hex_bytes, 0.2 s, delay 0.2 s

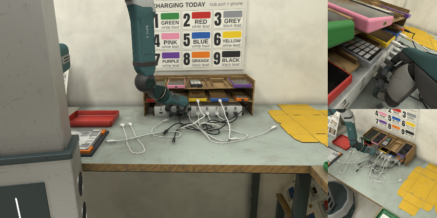R 53 347 1053, 5 89 45, 100 -8 5, 3, tips 18 34 107, 18 59 108, 7 45 63. Base. Camera 1178, -1 29 96, 100 3 0

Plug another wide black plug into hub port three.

7AF7F67D67F57EE825FFF800800800800800800800800800800800800
